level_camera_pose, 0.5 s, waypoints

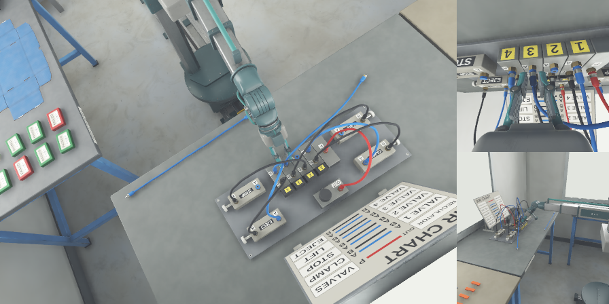R -5 988 300, 26 82 -51, 90 -1 44, 21. Base. Camera 1066, -18 93 32, 98 19 0
R499747325526582449590499544021 B500500500

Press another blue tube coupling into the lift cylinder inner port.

R498746326526582449590500544021
